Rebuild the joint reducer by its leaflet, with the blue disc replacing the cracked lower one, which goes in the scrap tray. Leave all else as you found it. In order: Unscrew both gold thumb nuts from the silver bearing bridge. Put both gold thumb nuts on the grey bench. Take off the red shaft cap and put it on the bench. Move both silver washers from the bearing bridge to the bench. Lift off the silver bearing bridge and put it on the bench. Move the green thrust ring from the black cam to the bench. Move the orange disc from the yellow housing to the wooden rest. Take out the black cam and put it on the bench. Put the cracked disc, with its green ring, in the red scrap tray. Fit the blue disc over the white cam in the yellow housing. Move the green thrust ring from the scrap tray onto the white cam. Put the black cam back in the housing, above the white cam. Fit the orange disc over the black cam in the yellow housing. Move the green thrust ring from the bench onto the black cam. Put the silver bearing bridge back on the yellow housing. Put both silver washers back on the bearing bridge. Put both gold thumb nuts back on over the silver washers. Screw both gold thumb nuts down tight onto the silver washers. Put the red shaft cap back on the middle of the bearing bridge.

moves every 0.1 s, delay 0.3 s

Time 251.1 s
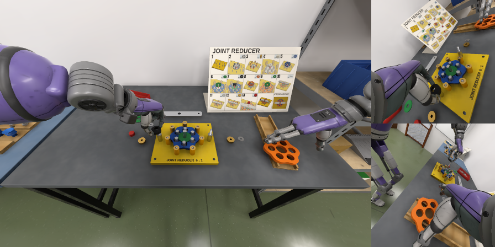C545 R593587312502600499400502509096t525475618i527643598m504633618r490535563e627533241 L482578321500600500444500417017t515475624i515431626m506456563r490458556e402513277 E500545

L520508504
L510507502
hold
L500501500
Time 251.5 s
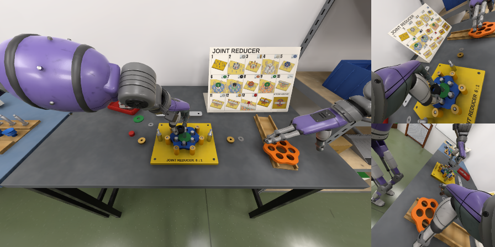C545 R593587312502600499400502509096t525475618i527643598m504633618r490535563e627533241 L499581324500600499441500419017t515475624i515431626m506456563r490458556e414514286 E500545

hold
L500500500500501500500
hold
hold
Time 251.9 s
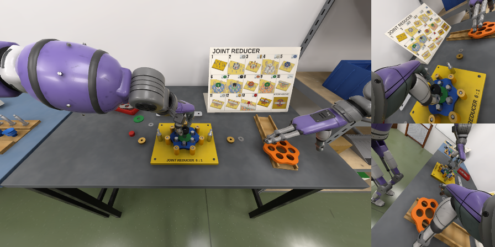C545 R593587312502600499400502509096t525475618i527643598m504633618r490535563e627533242 L501582324500600500442500419017t515475624i515431626m506456563r490458556e415515287 E500545

hold
L500501501501495501500
L500502502502492501500
L501503502501494501500
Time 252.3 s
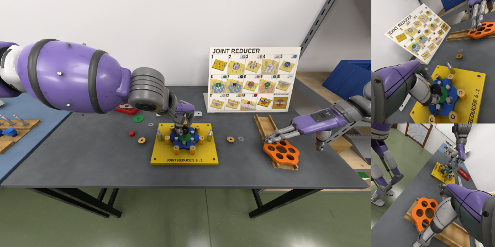C545 R593587312502600499400502509096t525475618i527643598m504633618r490535563e627533242 L501582324500600500441500419017t515475624i515431626m506456563r490458556e415515287 E500545

L500502501
hold
hold
L500501500
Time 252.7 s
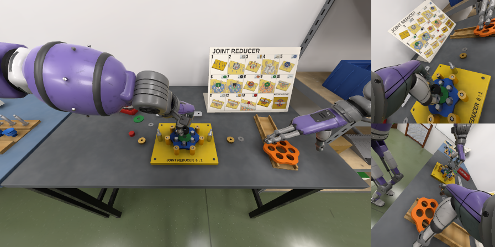C545 R593587312502600499400502509096t525475618i527643598m504633618r490535563e627533242 L501583325499600501448500415017t515475624i515431626m506456563r490458556e417515288 E500545

hold
L500500500
hold
hold
hold
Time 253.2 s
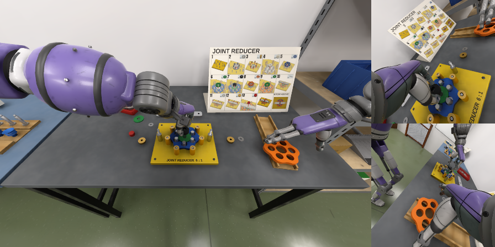C545 R593587312502600499400502509096t525475618i527643598m504633618r490535563e627533242 L501583325499600501448500415017t515475624i515431626m506456563r490458556e417516288 E500545

L500500500500499500500
L500501499
hold
L500501500
L500502500
L500502500
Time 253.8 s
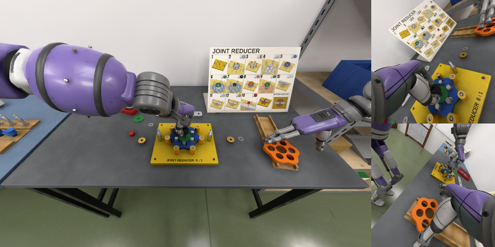C545 R593587312502600499400502509096t525475618i527643598m504633618r490535563e627533242 L501584325499600501448500414017t515475624i515431626m506456563r490458556e417516288 E500545

L500502500
L500502501
L500502501
hold
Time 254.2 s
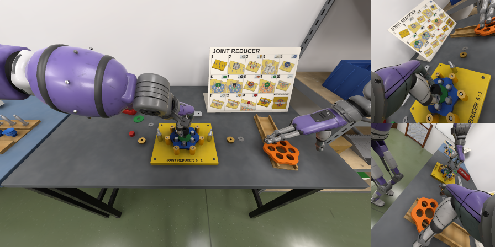C545 R593587312502600499400502509096t525475618i527643598m504633618r490535563e627533242 L501584325499600501448500414017t515475624i515431626m506456563r490458556e417516288 E500545

hold
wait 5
L500501500
L500503501
L500504501
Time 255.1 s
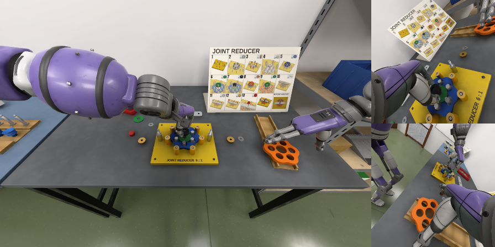C545 R593587312502600499400502509096t525475618i527643598m504633618r490535563e627533242 L501585325499600501448500414017t515475625i515432626m506456563r490458556e417516289 E500545

L500505500
L500505500
L500506500
L501507500
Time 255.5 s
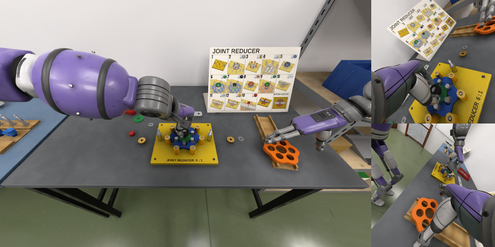C545 R593587312502600499400502509096t525475618i527643598m504633618r490535563e627533242 L501586325499600501449500414017t515475625i515432626m506456563r490458556e417517289 E500545

L501507500
L500507500
L500506500e502501501
L500505501
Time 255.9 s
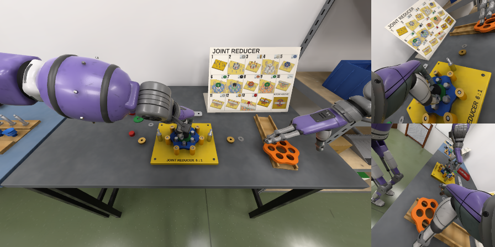C545 R593587312502600499400502509096t525475618i527643598m504633618r490535563e627533242 L501589325499600501449500414017t515476625i515432626m506456563r490458556e417519289 E500545

L501504501
L500504500
L500503500
hold
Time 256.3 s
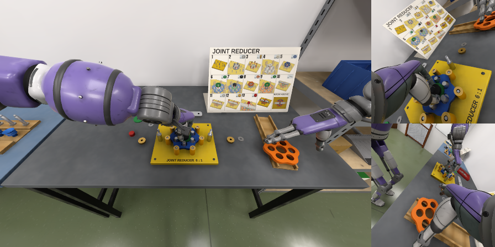C545 R593587312502600499400502509096t525475618i527643598m504633618r490535563e627533242 L501591325499600501449500414017t515476625i515432626m506456563r490458556e418520290 E500545

hold
hold
hold
hold
hold
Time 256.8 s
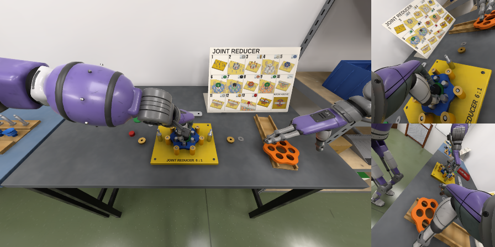C545 R593587312502600499400502509096t525475618i527643598m504633618r490535563e627533242 L501592325499600501448500414018t514476625i515432626m506456563r490458556e418521290 E500545

hold
Lt501494499i501506499
Lt501500500i500501500
Lt500501500i500499500
Lt500501500i500498500
Lt500502500i500498500
Lt500503500i500497500
Lt501507500i500492500m500501504r500501504
Lt501507500i500494500m500500506r500502506
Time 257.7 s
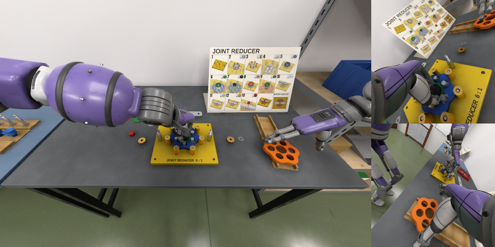C545 R593587312502600499400502509096t525475618i527643598m504633618r490535563e627533242 L501592325499600501448500414021t514478625i515430626m506456563r490458556e418521290 E500545

Lt501507500m500500506r500502508
Lt501504500m500500506
Lt501500500m500501505r500500504
Lt501498500
Lm500500502
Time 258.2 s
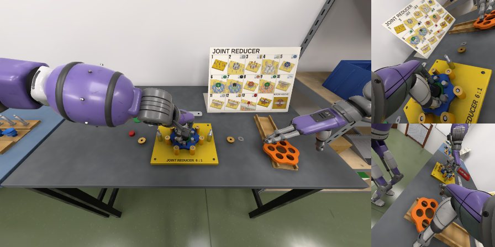C545 R593587312502600499400502509096t525475618i527643598m504633618r490535563e627533242 L501592325499600501448500414031t514485625i515423626m506456569r490460563e418521290 E500545

Lt501497500r500500501
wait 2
L500499500
L500497500
L500495500
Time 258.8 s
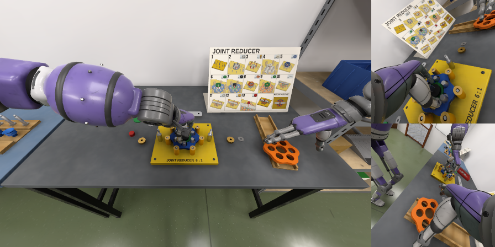C545 R593587312502600499400502509096t525475618i527643598m504633618r490535563e627533242 L501592325499600501448500414029t515484625i515423626m506457574r490460566e418521290 E500545

L500493500
L500486500
L500476500
L500472501e498481495
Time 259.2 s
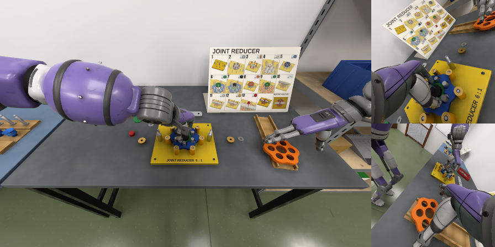C545 R593587312502600499400502509096t525475618i527643598m504633618r490535563e627533242 L501590325499600501448500414028t515483625i515423626m506457574r490460566e417520289 E500545

L500475501e498481495
L500484501
hold
hold
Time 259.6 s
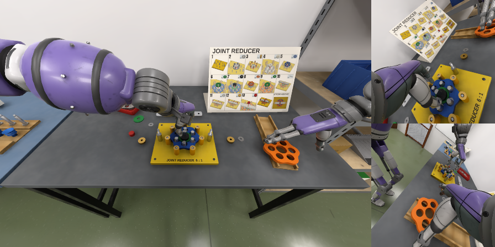C545 R593587312502600499400502509096t525475618i527643598m504633618r490535563e627533242 L501580325499600501448500414028t515483625i515423626m506457574r490460566e417513288 E500545

L500500500
hold
hold
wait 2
Rt494510504
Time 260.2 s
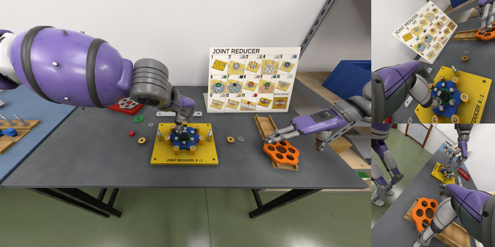C545 R593588312502600499400502509096t525475618i527643598m504633618r490535563e627533242 L501578325499600501448500414028t515483625i515423626m506457574r490460566e417512287 E500545

hold
Rt494510504
Rt494504502
hold
Rt496502501
Rt499506502
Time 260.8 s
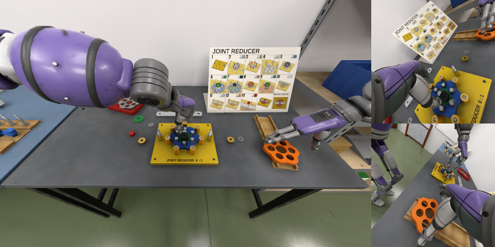C545 R593588312502600499400502509096t518486622i527643598m504633618r490535563e627533242 L501578325499600501448500414028t515483625i515423626m506457574r490460566e417512287 E500545

hold
Rt500503501
Rt500501500
Rt500501500
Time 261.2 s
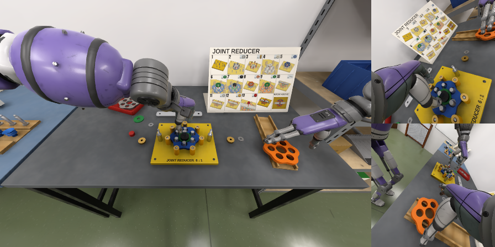C545 R593588312502600499400502509096t515491624i527643598m504633618r490535563e627533242 L501578325499600501448500414028t515483625i515423626m506457574r490460566e417512287 E500545

hold
Rt500501500 L499500500
R499503500500498500500 L495499500
R497507501500497500500 L488498500
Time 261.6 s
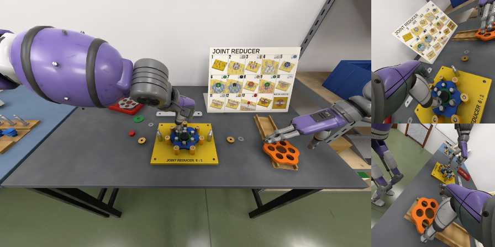C545 R593588312502600499400502509096t515492624i527643598m504633618r490535563e627533242 L501578325499600501448500414028t515483625i515423626m506457574r490460566e417512287 E500545

R498511501 L477498500
R499513500 L466498501
R500513500 L454498501
R500512500 L445499501e458504464
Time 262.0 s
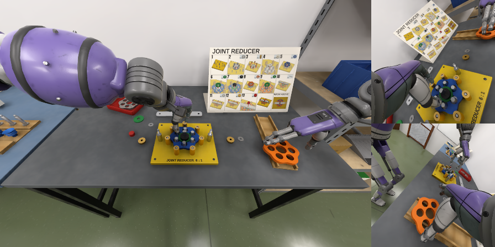C545 R593590312502600499400502506096t515493624i527643598m504633618r490535563e627534243 L495577325499600501449500414028t515483625i515423626m506457574r490460566e412512284 E500545

R500510499 L442500501e461506461
R500508499 L443499501499500499500e463509458
R500506500 L443499500e468512458
R500504501 L444499500e473511459
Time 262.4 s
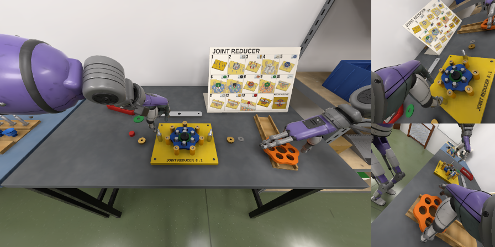C545 R593595312502600499400502507096t515493624i527643598m504633618r490535563e627535243 L474577325499600501448501414028t515483625i515423626m506457574r490460566e395515270 E500545

R500502501 L451498500
L461498499
L472498500
L483499501
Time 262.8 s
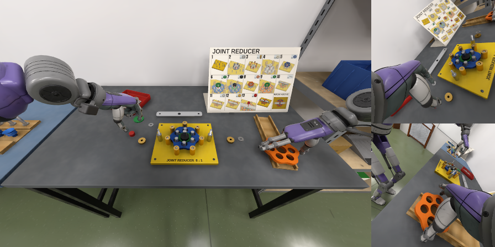C545 R593597312502600499400502507096t515493624i527643598m504633618r490535563e627535244 L448576325500600501448501414028t515483625i515423626m506457574r490460566e384519253 E500545

L492500501
L498500500
hold
hold
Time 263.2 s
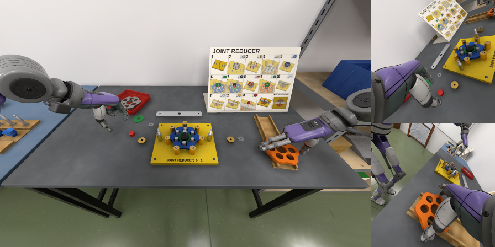C545 R593597312502600499400502507096t515493624i527643598m504633618r490535563e626535243 L442575325500600501448501414028t515483625i515423626m506457574r490460566e381522247 E500545

hold
Rt500503500m500496502
hold
Rt500504500m500496502
Rt500503500m500496501
Rm500497501
Rt500503501m499496502
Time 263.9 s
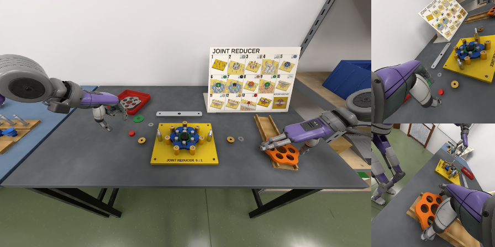C545 R593597312502600499400502507096t515496624i527643598m504629620r490535563e626535243 L442575325500600501448500414028t515483625i515423626m506457574r490460566e381522247 E500545

Rt499504501m499496502
hold
Rm499496502
Rm500496502
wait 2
R500499500
R500498499
R500497499
R500495500
R500492500
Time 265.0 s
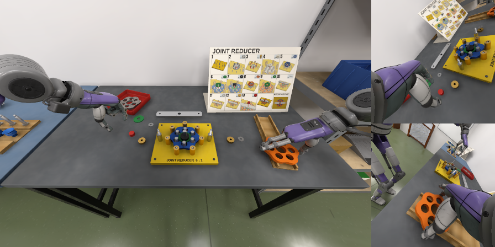C545 R593597312502600499400502507096t515497624i527643598m503627621r490535563e627535243 L442575325500600500448500414028t515483625i515423626m506457574r490460566e381522247 E500545

R500490500
R500487500
R500484501
R500484501
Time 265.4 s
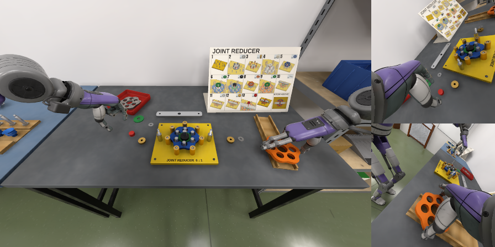C545 R593594311502600499400502507096t515497624i527643598m503627621r490535563e627534243 L442575325500600500448500414028t515483625i515423626m506457574r490460566e381522247 E500545

R499487500
R499492500
hold
hold
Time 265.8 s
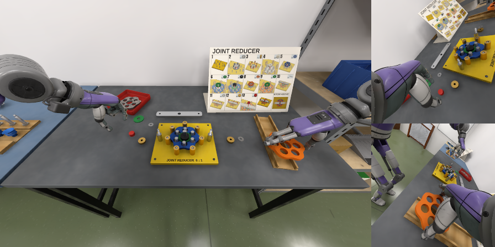C545 R593588312502600499400502507096t515497624i527643598m503627621r490535563e627533242 L442575325500600501448500414028t515483625i515423626m506457574r490460566e381522247 E500545

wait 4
R495498501500499500500
R488496502500497500500e499497506
R479495504501495500500e498495509
R471495505501494500500e496498514
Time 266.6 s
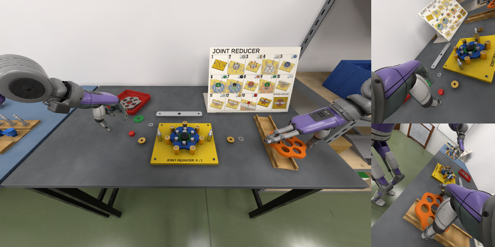C545 R592587312502600499400502507096t515497624i527643598m503627621r490535563e627533243 L442575325500600501448500414028t515483625i515423626m506457574r490460566e381522247 E500545

R462493506500493500500
R455491507500491501500
R455490507500491501500
R456491507500491500500
